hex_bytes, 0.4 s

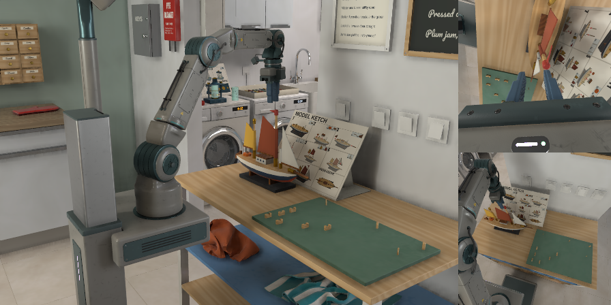R 167 309 1788, 2 100 -2, 61 0 79, 30. Camera 671, 0 28 96, 100 0 0

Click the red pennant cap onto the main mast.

8196DC71581280E802756
